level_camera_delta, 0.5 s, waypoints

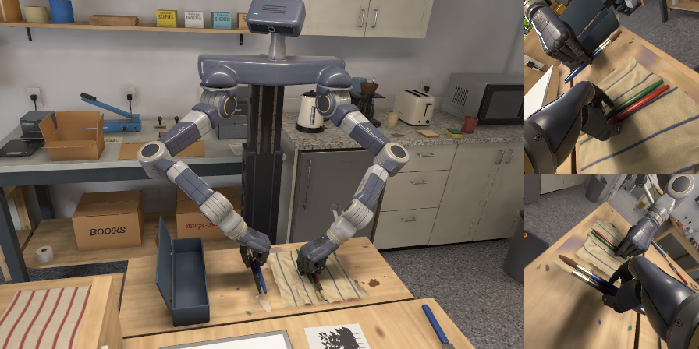R 13 715 867, 0 100 0, 98 0 20, 13, tips 15 27 124, 15 66 125, 7 45 63, -10 43 56, -22 42 51. L 186 761 896, 0 100 0, 98 0 19, 22, tips 15 -21 124, 15 -73 126, 6 -43 74, -10 -40 65, -21 -39 59. Base. Camera 777, 2 44 90, 100 -5 0

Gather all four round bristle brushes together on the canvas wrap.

R511500502500500500487t501511497i501490498m500500500r500500500l501499501 L546454501500500500499t501498500i501504499m500500500r500500501l501500500 B500500500
